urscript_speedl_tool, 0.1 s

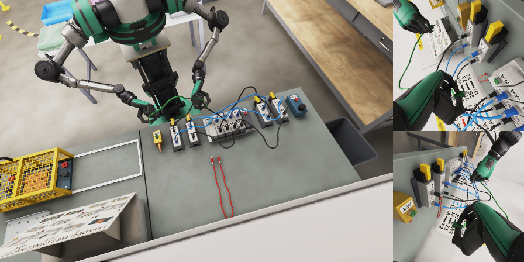R -306 801 464, 24 38 -89, 97 0 26, 2, tips 18 34 106, 18 58 109, 6 46 63, -10 43 56, -22 42 51. L -24 812 549, 62 33 -71, 76 0 65, 3, tips 17 -33 107, 19 -57 107, 6 -45 62, -10 -43 55, -22 -42 50. Base. Camera 992, -8 89 45, 100 9 0

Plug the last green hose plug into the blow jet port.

speedl(in_tool([0.135, -0.019, 0.083, 0.05, -0.18, 0.00]), a=5) # right
rq_move(255) # right
set_thumb([0.000, 0.000, 0.000]) # right
set_index([0.000, 0.000, 0.000]) # right
set_middle([0.000, 0.000, 0.000]) # right
set_ring([0.000, 0.000, 0.000]) # right
set_little([0.000, 0.000, 0.000]) # right
speedl(in_tool([0.118, -0.020, 0.087, -0.03, -0.07, 0.02]), a=5) # left
rq_move(255) # left
set_thumb([0.000, 0.000, 0.000]) # left
set_index([0.000, 0.000, 0.000]) # left
set_middle([0.000, 0.000, 0.000]) # left
set_ring([0.000, 0.000, 0.000]) # left
set_little([0.000, 0.000, 0.000]) # left
set_base([0.000, 0.000, 0.00])
